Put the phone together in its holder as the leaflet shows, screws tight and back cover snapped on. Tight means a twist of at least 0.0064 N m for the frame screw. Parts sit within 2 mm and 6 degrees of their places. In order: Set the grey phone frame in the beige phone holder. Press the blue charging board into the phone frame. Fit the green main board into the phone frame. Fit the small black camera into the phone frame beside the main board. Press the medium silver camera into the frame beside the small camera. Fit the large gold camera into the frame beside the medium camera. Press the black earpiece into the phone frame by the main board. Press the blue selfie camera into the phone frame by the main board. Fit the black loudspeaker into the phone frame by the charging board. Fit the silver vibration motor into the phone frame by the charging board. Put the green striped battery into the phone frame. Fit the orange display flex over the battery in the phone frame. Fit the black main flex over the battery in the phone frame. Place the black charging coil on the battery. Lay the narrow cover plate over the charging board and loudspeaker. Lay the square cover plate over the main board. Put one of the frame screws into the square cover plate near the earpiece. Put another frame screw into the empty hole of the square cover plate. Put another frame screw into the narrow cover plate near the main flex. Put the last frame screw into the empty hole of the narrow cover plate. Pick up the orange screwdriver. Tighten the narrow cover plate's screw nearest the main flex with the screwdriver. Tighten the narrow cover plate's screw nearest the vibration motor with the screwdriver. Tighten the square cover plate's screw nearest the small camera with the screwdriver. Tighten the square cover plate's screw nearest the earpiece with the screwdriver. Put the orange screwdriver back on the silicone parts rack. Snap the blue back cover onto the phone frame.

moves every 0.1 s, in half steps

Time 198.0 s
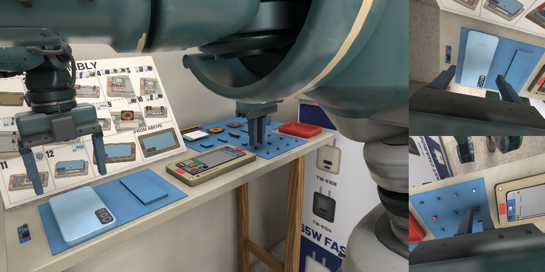C518 R533563420501600500421500439019e601513451 L440552355498600501579500561092e437491279

R503506500
R502506497
R501506498
R501506498
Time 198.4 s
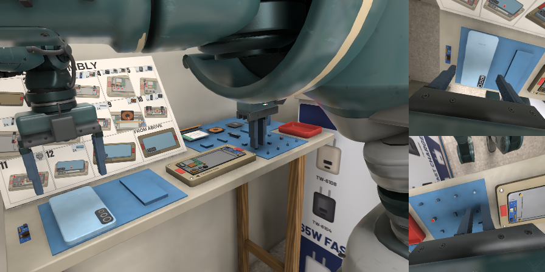C518 R534564420501600500421500439019e602514451 L440552355498600501579500561092e437491279

R502504501
R500504500
R500504500
hold
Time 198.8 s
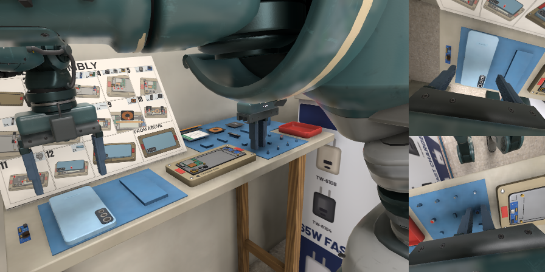C518 R534565420501600500421500439019e602514450 L440552355498600501579500561092e437491279

hold
hold
R500500500500500500488
hold
hold
